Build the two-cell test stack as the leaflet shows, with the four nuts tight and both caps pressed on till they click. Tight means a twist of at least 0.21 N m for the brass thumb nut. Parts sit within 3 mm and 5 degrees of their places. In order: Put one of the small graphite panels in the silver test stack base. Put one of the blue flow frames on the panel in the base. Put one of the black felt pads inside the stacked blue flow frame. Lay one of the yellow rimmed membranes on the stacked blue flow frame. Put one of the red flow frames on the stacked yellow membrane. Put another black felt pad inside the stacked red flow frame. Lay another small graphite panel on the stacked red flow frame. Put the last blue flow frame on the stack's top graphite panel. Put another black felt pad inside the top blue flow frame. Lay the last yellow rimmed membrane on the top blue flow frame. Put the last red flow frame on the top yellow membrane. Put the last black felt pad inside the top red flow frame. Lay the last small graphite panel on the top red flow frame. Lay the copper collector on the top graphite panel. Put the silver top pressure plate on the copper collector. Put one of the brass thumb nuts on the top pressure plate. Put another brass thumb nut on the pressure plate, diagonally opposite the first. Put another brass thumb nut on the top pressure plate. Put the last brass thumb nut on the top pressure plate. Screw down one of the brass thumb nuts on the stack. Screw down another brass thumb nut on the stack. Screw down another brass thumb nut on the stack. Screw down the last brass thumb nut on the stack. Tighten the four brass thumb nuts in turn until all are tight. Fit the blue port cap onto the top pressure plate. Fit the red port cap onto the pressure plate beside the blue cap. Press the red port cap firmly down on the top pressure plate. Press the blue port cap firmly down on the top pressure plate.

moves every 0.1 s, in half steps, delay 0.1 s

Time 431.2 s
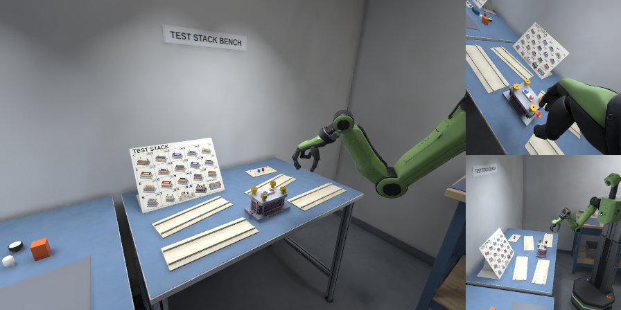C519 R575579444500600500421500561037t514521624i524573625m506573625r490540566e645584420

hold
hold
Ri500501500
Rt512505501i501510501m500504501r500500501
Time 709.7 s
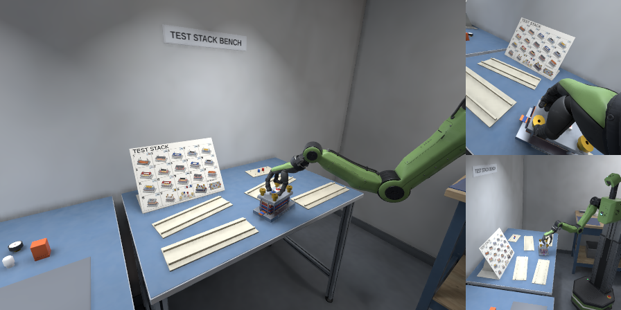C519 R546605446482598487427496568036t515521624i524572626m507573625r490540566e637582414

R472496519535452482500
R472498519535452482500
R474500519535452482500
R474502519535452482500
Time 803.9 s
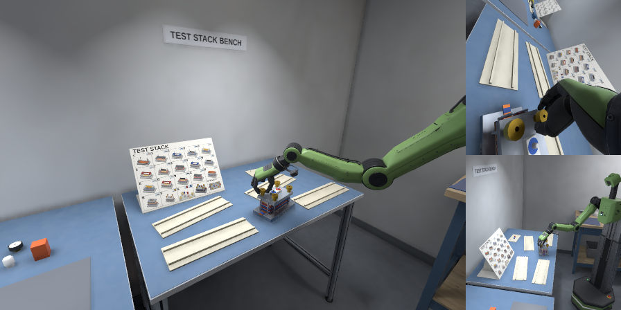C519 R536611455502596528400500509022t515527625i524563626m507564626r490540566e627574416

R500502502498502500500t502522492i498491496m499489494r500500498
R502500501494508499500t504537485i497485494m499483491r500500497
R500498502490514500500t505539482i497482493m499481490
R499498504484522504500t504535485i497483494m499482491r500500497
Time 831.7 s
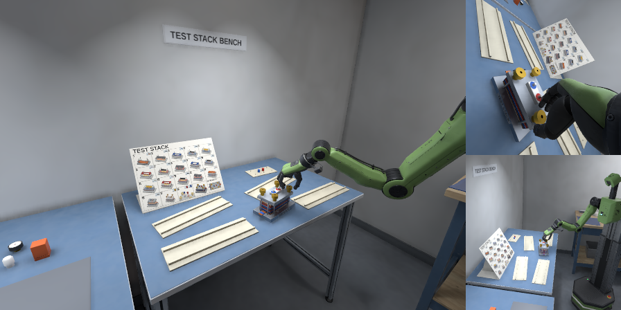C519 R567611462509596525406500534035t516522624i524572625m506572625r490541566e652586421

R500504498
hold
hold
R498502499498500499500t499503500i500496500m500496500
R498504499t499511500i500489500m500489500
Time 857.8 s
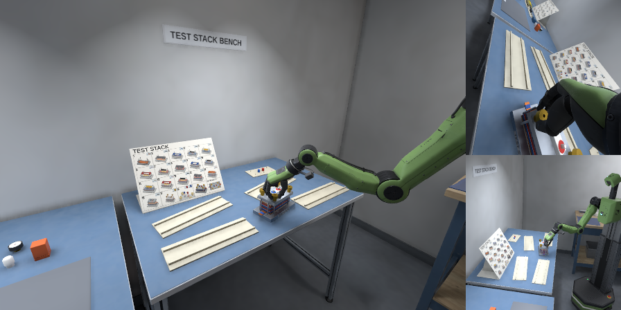C519 R547611443503599516402500520017t513530624i526560625m506562625r490540562e636583410

R499498506477536507500t507536483i494483493m500482491r500500497
R499498506478536509500t508537482
R502498508478536509500t511539481i495481492m499481490r500501497
R504498509478536511500
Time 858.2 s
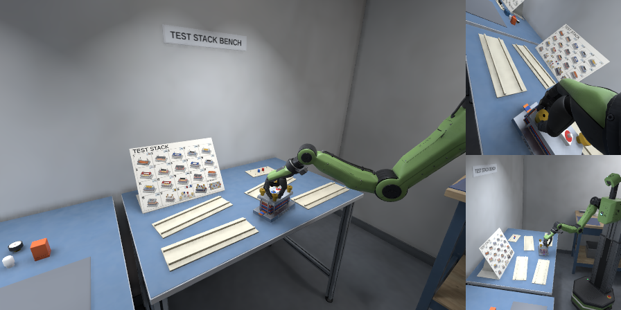C519 R547611443499600498411500545016t508530623i525560625m507563625r490540559e637583411

R504498509478536513500t515538481m499479490r500501498
R504498509479536515500
R504498509481536517500
R503498505483528514500t518537482i493480491r500501499
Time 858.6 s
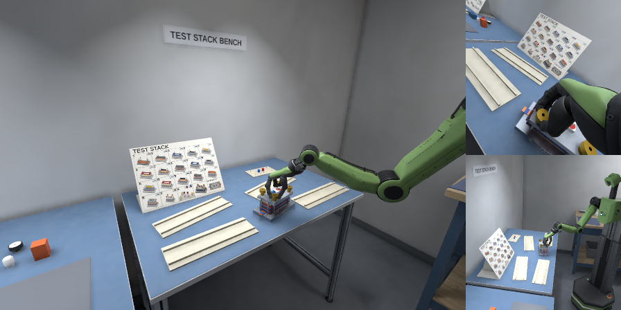C519 R548611444486598485426500567015t508531623i527560626m511563625r490541557e640584412

R502498501488520511500
Rt520537481m493478489r499501499
R500498502499504502500
Rt522538481i494479490r500501500
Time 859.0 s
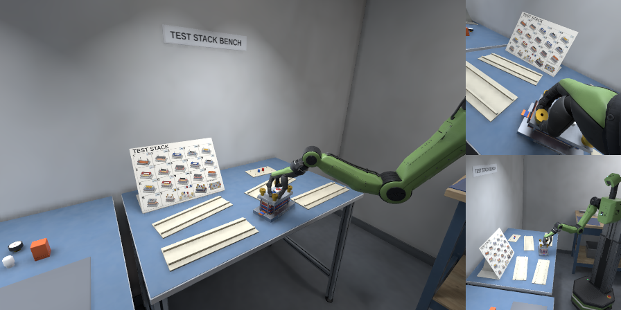C519 R548611444480596482432500573015t507532623i526560626m512563625r490542556e642585412

hold
Rt516529488i494483492m494481491
Rt505511497i494494498m497494498
Rt498499499i496502500m501501500r499499500
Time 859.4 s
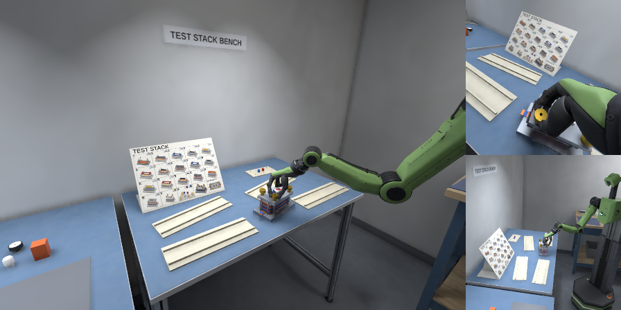C519 R548611444480596482432500573015t507531623i528559625m510563625r490543556e642585412

Rt499498500i499503500m502503500
Rt501497500i500504500m502503500
Rt501497500i500504500m501504500
Rt506491501i499511500m498508500r501499504
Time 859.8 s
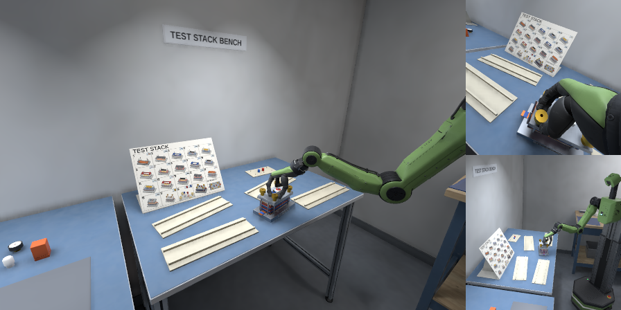C519 R548611444480596482432500574023t506528623i527564625m512567625r489542556e642585412

Rt508492501i498509500m497506500r501499505
Rt507495501i497506500m497503500r501500506
Rt504499501m497500500r500499506
Rt502501501m497500500r500499505
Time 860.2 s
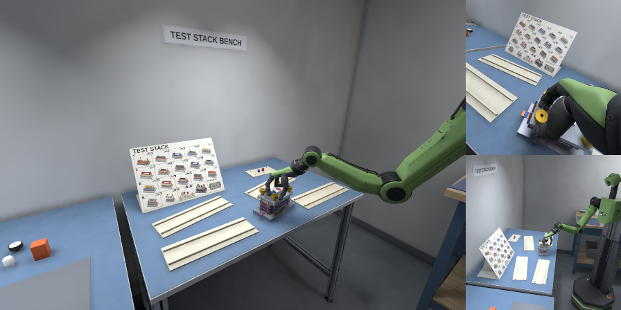C519 R548611444480596482432500574037t514520624i524572625m509572625r490541563e642585412

R500498500
R500494500
R500484500
R500476498
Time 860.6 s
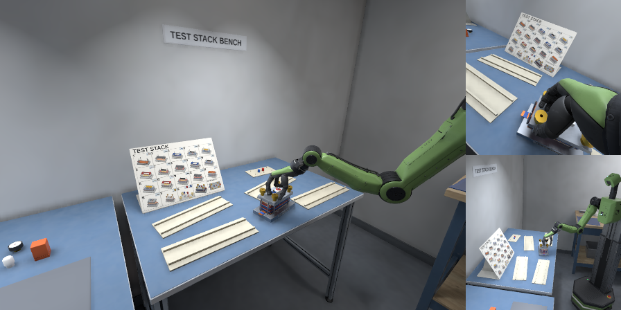C519 R548609444480596482432500574036t515521625i524572625m506572625r490540566e641585412

R500472498
R500474500
R500484500
R500494500
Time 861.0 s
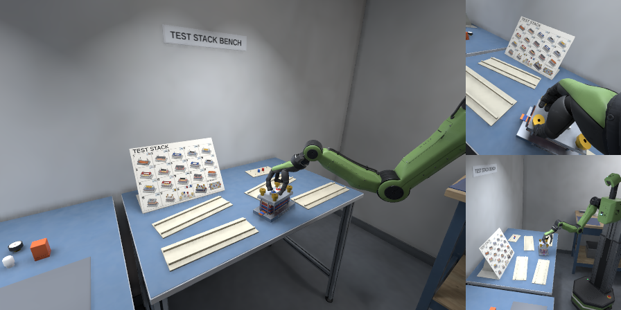C519 R548604444480596482433500574036t515521625i524572625m506572625r490540566e640584413

hold
hold
R500500498502496500500
R500500498505492497500
R499500496513480493500
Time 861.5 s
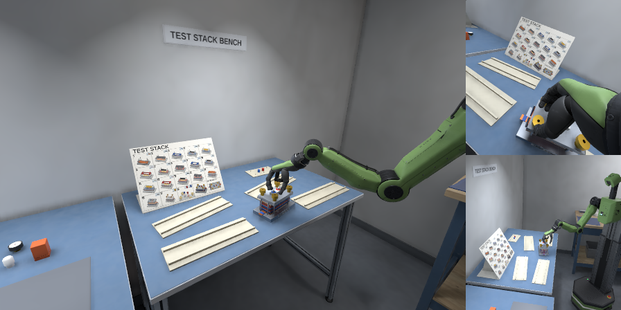C519 R548604444480597483431499573036t515521625i524572625m506572625r490540566e640584413

R499498494522468491500
R497498495528460487500
R496498493532454486500
R496500493533450484500
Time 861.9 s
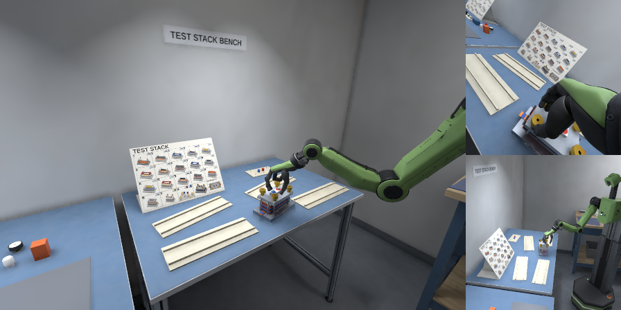C519 R548604444491600496415495553036t515521625i524572625m506572625r490540566e638583412

R496500493533450484500
R498502490533450484500
R498506492532454486500
R499518494522466489500
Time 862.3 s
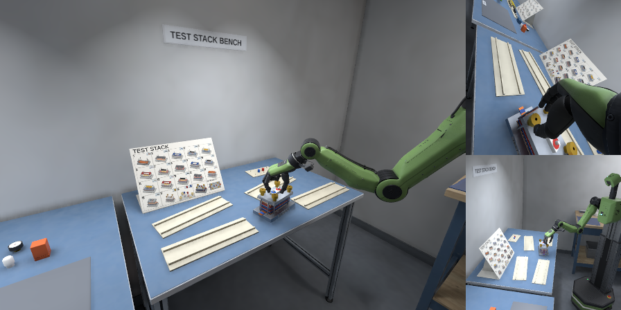C519 R547604443500598520401497516036t515521625i524572625m506572625r490540566e636583409

R499532496513480493500
R500532498505490497500
R500526498502496500500
hold
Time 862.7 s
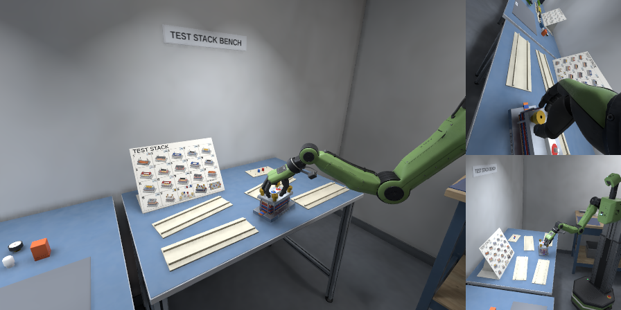C519 R547610443501596528400500503036t515521625i524572625m506572625r490540566e637583408

R500504500
hold
hold
Rt500505500i500495500m500496500
R500498502t500513500i500488500m500488500
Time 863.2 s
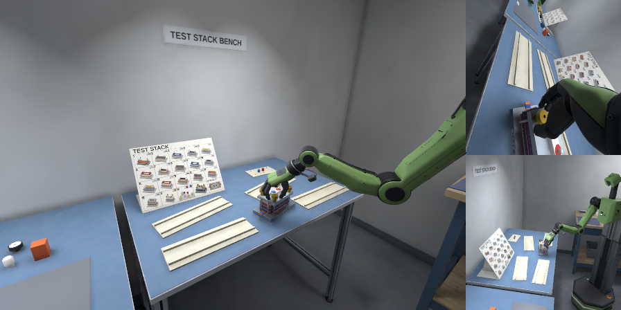C519 R547611443501596528400500503034t515522625i524571626m506572625r490540566e637584408

R500498502500502500500i500487500
Ri500494500m500491500
Rt501511496i499498498m500498498r500500499
R500502500498502500500t503526489i497491495m499491494r500500497
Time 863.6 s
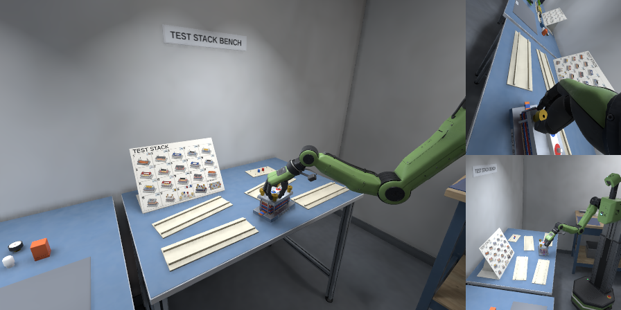C519 R547611443501596528400500503021t515528626i524563626m507564626r490540566e637584408

R498500500494508499500t505539481i497484493m499485491
R497498503490514500500r500500497
R497496505484522504500t505538482i497481493m499482492r500500497
R497496505479532505500
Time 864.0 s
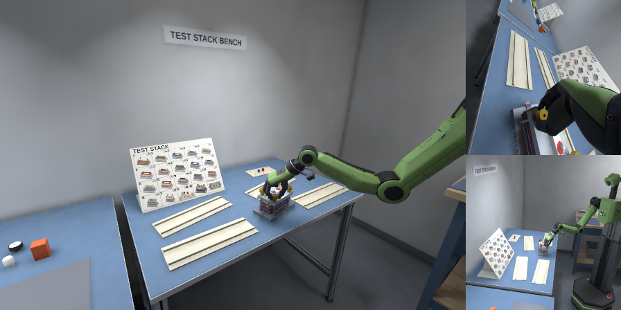C519 R547611443503598521401500513018t514530624i524562625m506565625r490540562e636583409

R497496507477536506500r500500497
R498496509477536507500i497483494r500501497
R500496510478538509500
R500496510478538509500t512538482r500501498
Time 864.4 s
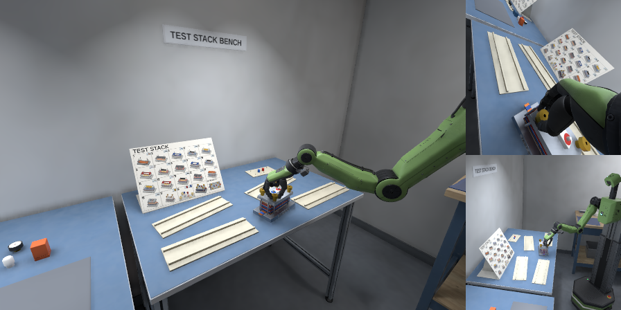C519 R547611443501600503408500539017t508531624i524561625m506564624r490541558e636582411

R503496512478538511500
R503498512478538513500t516538481m500481491r500501498
R505498511479538515500
R507498513481536517500
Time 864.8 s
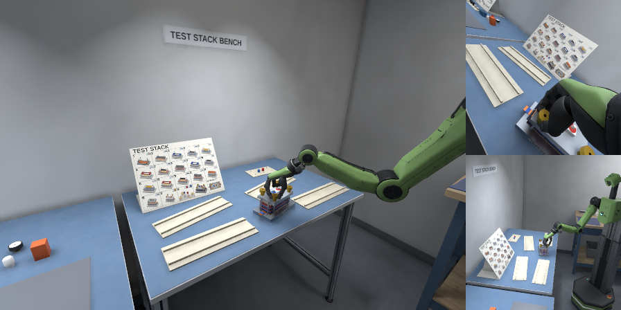C519 R547611443491599488421500561016t505532623i524560625m508565624r490542556e639584412

R505498511483530514500t520537482i497483492m497480491r500501500
R504498507488522511500
R501498506494512508500t521537482i496482492
hold
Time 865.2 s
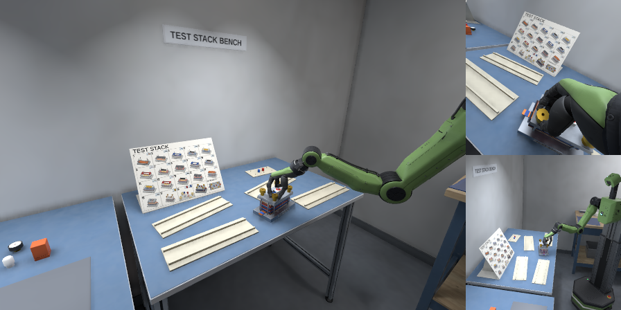C519 R548611444480596482432500573015t506533623i526561625m507564624r490543556e642585412

Rt522536482i495482492
Rt523537481
Rt516529489i497485494m499485494
Rt507510498i498495498m500495498
Rt500499500i499501500m500501500
Rt500498500i500502500m500502500
Rt501497500i500504500m500503500
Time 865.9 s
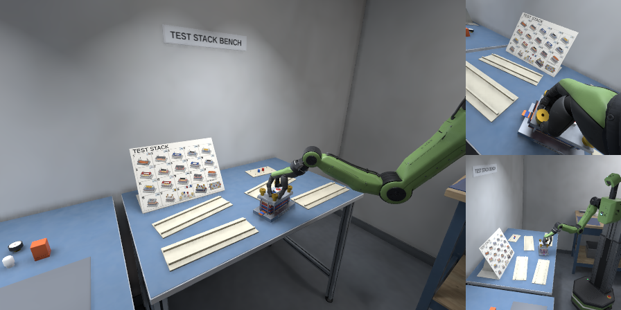C519 R547611444480596482432500573019t504530623i524563625m507565625r490543556e642585412

Rt501497500i500504500m500504500
Rt506491501i500509500m500508501r500498504
Rt508492501i500507500m500505500r500497506
Rt508495501m500502500r500497507
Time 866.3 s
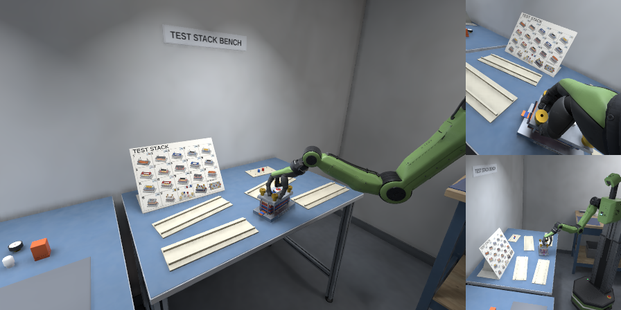C519 R547611444480596482432500574034t510522624i524571625m507572625r490541559e642585412

Rr500499506
hold
R502498500t501501500
R502494500r500500501
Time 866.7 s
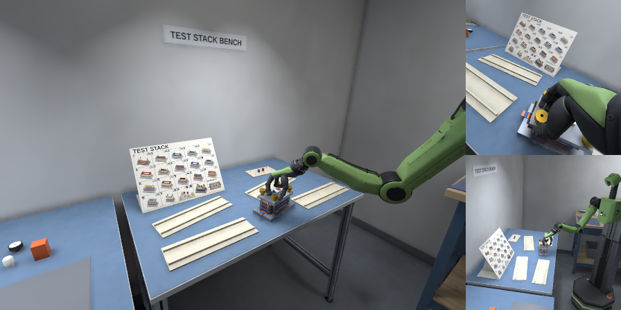C519 R548611444480596482432500574036t514521624i524572625m507572625r490540565e642585412

R500484500
R500476500t501500500
R500472500500500498500
R500474500
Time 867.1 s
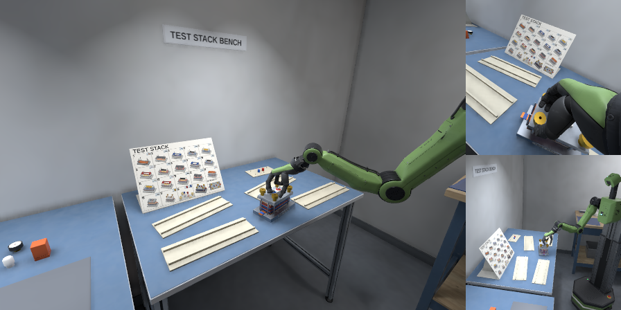C519 R548606444480596482432500574035t515522624i524572625m507572625r490540566e641584413

R500484498
R500494498
hold
R500500500
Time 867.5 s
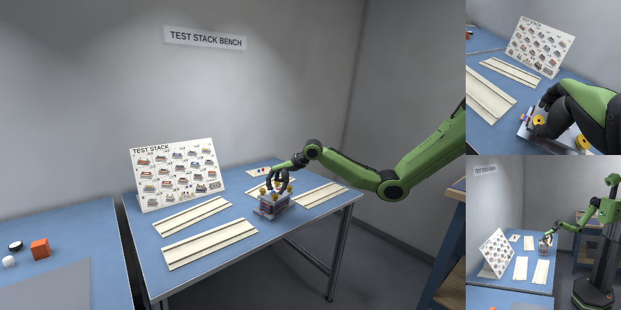C519 R548604444480596482432500574035t515522624i524572625m507572625r490540566e640584413

hold
R502500508504496499500
R505500519511492495500
R509502547523480484500
R516502576537466475500
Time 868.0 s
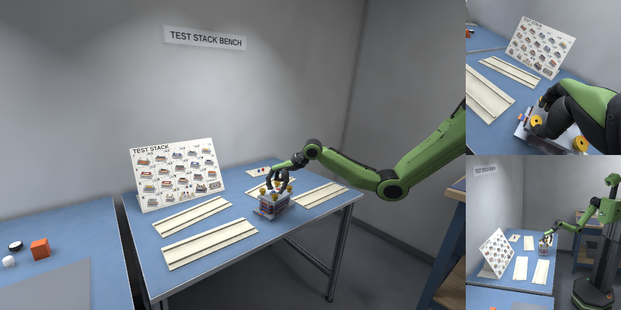C519 R549605447484598486429498570035t515522624i524572625m507572625r490540566e639583416

R522500593545458471500
R527502596544458469500
R525514578537466473500
R518526557526474481500
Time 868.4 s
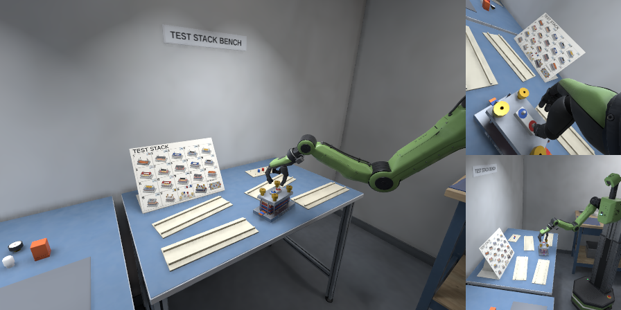C519 R554605468506599516411498545035t515522624i524572625m507572625r490540566e639578425

R509532531514486490500
R505526511
R502514501500500500500
hold
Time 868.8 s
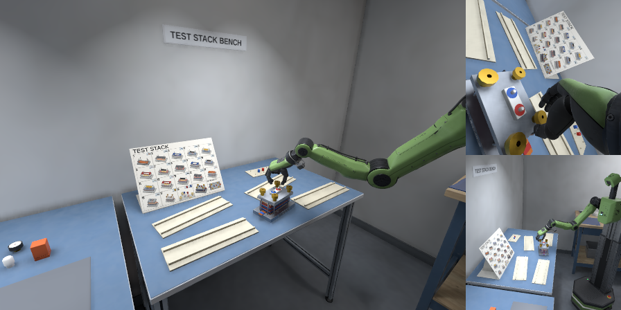C519 R556611474510596525407500537035t515522624i524572625m507572625r490540566e640579426

R500500498
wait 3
Rt500508500i500492500m500493500
R500498500t500511500i500488500m500489500
Rt500511500i500488500m500489500
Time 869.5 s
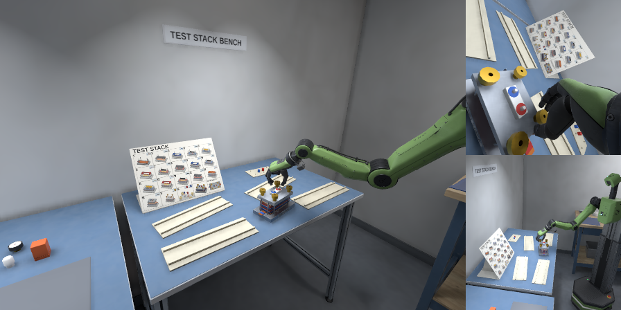C519 R556611474510596525407500537029t515525624i524569625m507568625r490540566e640579426

R499498502498502500500t500502500i499498500m499500500
R499500502t501516495i498496498m499496497r500500498
R500500502498502500500t503531487i497489495m499489494r500500497
R500500502497506503500t504538482i498484493m499485492
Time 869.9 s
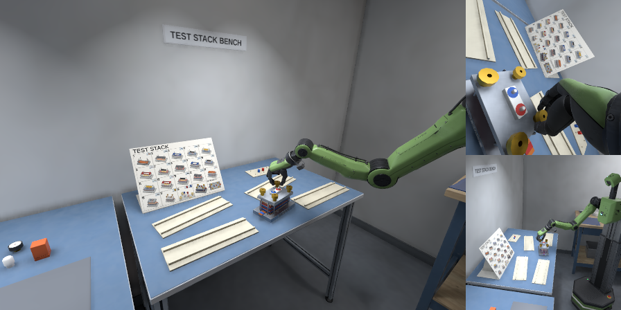C519 R556611474510596524408500538020t515528624i523563625m506564624r490540565e640578426

R499498504493514504500r500500497
R497498507485524508500t504537483i497481493m500482492r500500497
R497496507482532510500
R500496508480536513500t504537482r500500497
